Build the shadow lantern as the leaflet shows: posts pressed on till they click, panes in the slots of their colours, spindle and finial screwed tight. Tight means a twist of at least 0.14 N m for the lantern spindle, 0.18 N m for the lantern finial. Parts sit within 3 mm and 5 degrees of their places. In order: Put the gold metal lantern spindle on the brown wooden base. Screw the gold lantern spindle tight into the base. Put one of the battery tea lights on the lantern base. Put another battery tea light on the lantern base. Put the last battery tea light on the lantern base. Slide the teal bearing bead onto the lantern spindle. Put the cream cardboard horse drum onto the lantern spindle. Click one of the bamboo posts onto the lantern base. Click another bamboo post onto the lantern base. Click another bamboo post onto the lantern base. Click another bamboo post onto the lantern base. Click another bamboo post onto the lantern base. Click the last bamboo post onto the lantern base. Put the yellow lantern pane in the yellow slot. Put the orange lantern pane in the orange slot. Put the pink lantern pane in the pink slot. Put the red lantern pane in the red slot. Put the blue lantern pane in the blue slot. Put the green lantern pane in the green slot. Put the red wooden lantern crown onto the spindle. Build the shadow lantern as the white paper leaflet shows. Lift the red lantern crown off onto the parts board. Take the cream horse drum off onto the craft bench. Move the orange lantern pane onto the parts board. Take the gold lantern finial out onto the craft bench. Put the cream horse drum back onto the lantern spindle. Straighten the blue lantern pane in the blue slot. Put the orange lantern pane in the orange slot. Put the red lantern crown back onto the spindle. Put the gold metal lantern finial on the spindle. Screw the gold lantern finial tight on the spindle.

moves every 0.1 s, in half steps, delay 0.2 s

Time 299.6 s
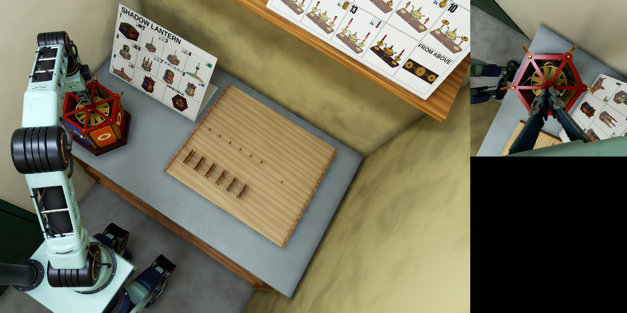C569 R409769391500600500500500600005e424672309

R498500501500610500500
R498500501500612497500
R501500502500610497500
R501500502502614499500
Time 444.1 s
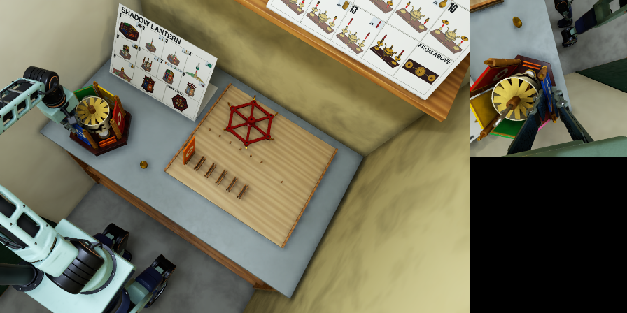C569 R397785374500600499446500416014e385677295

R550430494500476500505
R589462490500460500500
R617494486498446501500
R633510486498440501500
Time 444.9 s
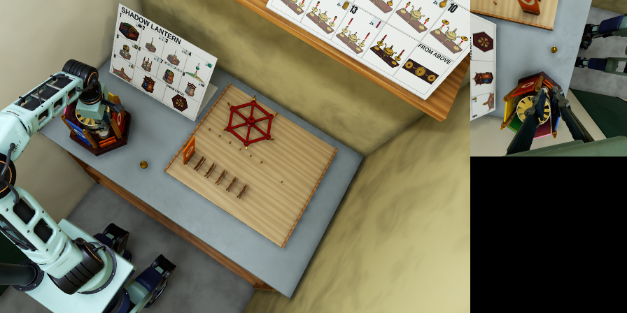C569 R434771370500600500503500400019e408666295

R634514485502436499500
R634514485502436499500
R637514485502436499500
R636516486502436499500e565522539
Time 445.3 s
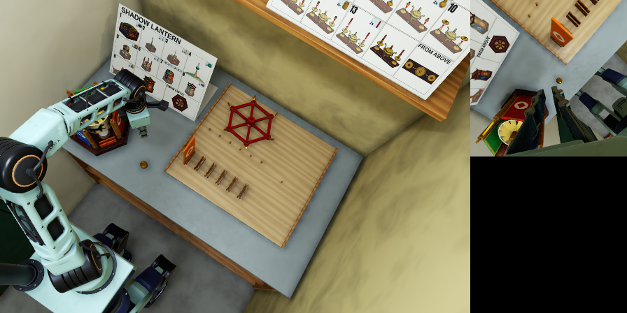C569 R464774367499600500549501413019e422668301

R625516485502440499500
R584524491500460497500
R543530495500480497500
R514522498502490499500
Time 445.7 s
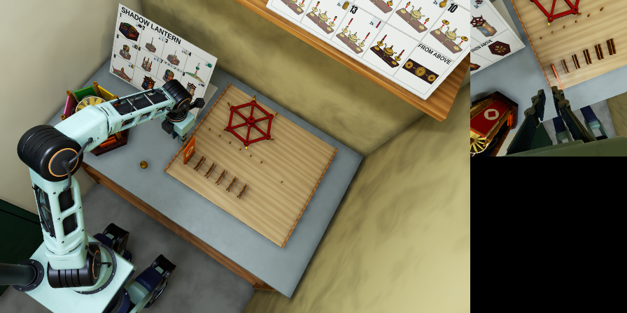C569 R492778363499600500582501443019e436672309

R506506500
R500498500
R498498501499500498500
hold
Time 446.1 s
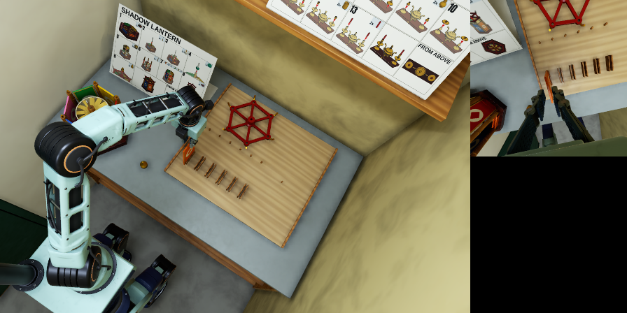C569 R496782363499600501586501448019e437673310

hold
hold
R500522497
R500542497
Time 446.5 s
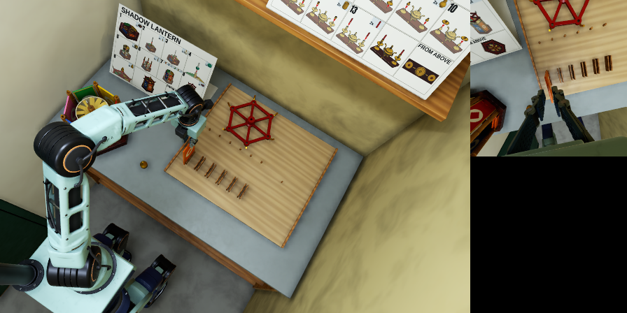C569 R496781363500600500586500448019e437674310

R500550500
R500544500
R500528500
R500508500
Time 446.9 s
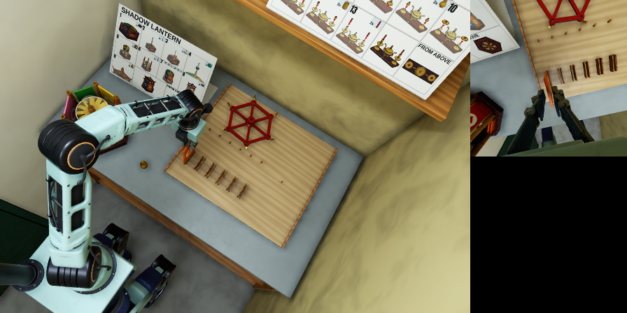C569 R496790363500600500586500448019e439677314

hold
R500498500500500500481
R500500500
hold
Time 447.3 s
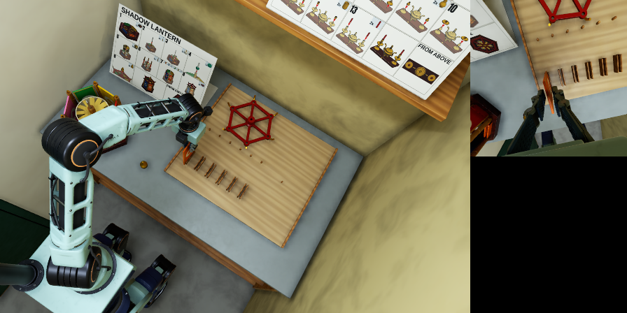C569 R496792363500600500586500448019e439677314

hold
hold
hold
hold
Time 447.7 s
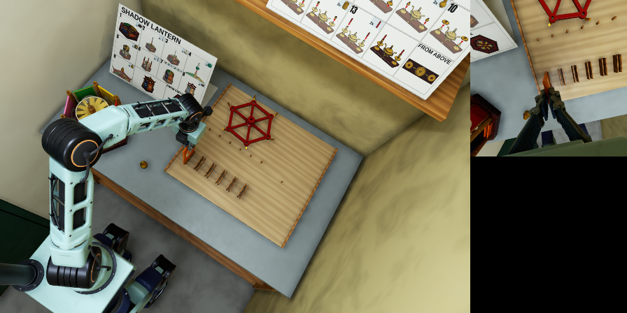C569 R496792363500600500586500448004e439677314

hold
R500466500
R493430501500502500500
R463414506500508500500
R430420510500514500500e451466458
R397426515500520500500e438466453
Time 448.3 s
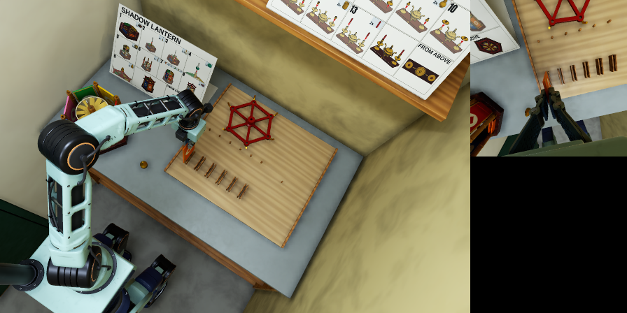C569 R494782363500600501585500447004e436672308

R380434516498524501500
R374438516498526501500
R378440515498524501500
R380440516498524501500
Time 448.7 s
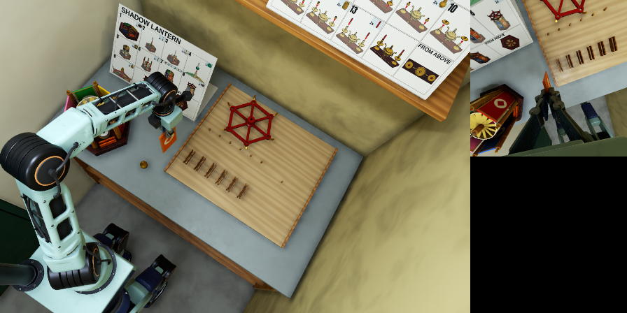C569 R471766366500600501575500434004e423665296

R382442517498524501500
R378440518498524501500
R381442515498524501500
R382442517500524503500
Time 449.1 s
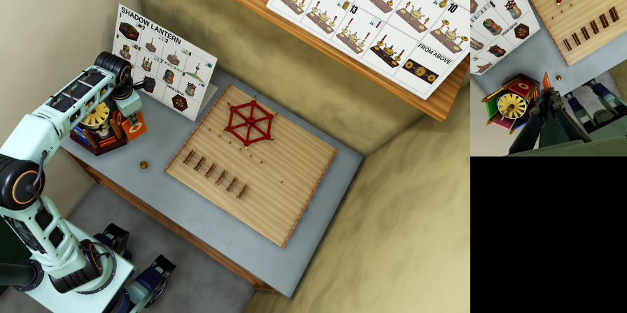C569 R444753369501600501562500421004e417661287

R394452515500522503500e469504495
R430484510498514501500e473506502
R467518505500506500500
R491520502
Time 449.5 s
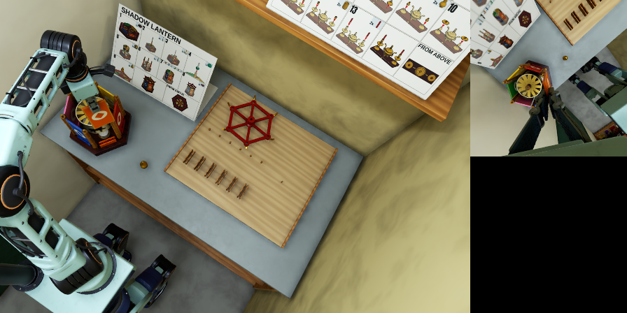C569 R420741372500600501548500412004e411662286

R500508500
hold
hold
hold
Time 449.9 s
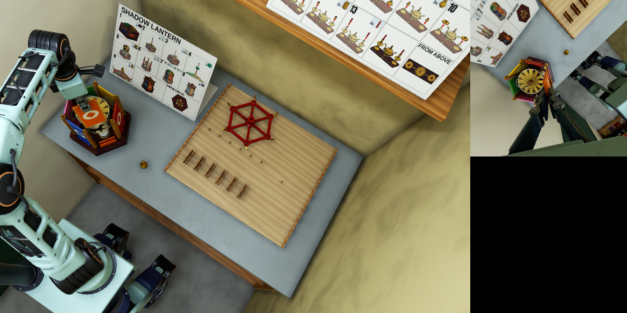C569 R418745373500600501546501411004e411662286

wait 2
R502522499
R503548500497500500500
R501578502
R501598502
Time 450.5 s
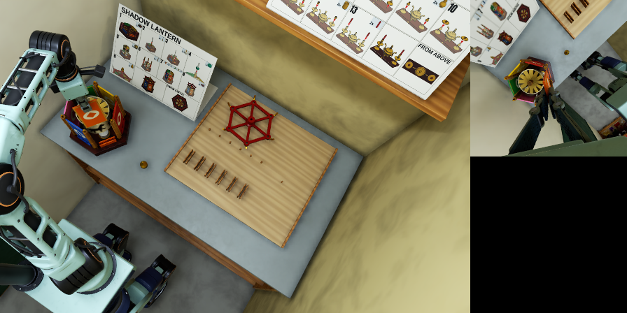C569 R418748373500600500546500411004e410663287

R500610500
R502608499
R500590497e479520528
R499564498
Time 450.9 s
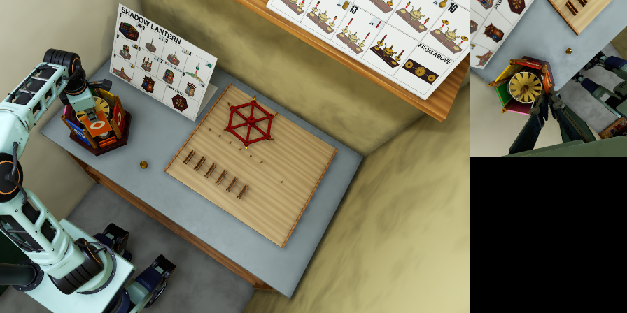C569 R418770373500600499546499411004e406667295

R499532498
hold
hold
hold
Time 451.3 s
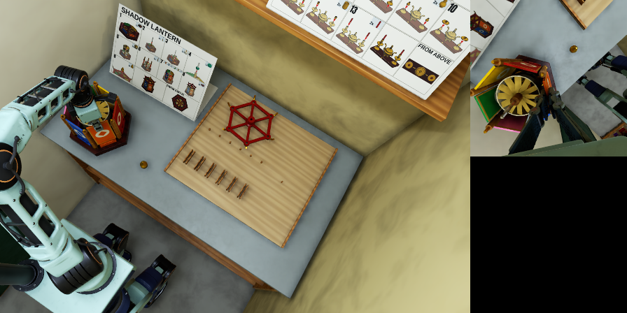C569 R418782373500600499546499411004e404669298

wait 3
R501502502
R500506503
R500510503
R498510501503500500500
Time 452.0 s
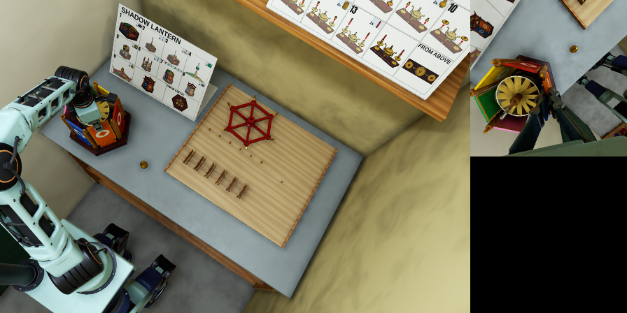C569 R418782373500600499546499411004e404669298

R500510500
R500508500
R500510500
R500510500
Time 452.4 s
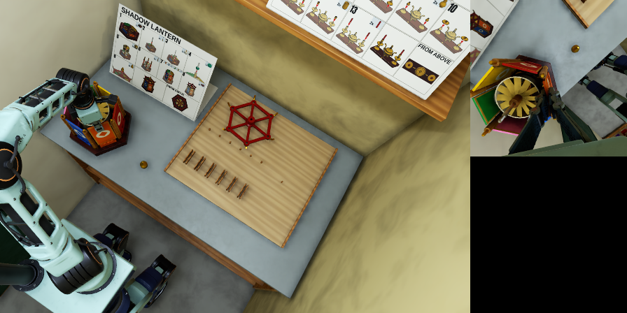C569 R418784373500600501546501411004e404670299

R500508500
R500510500
R500510500
R500510500
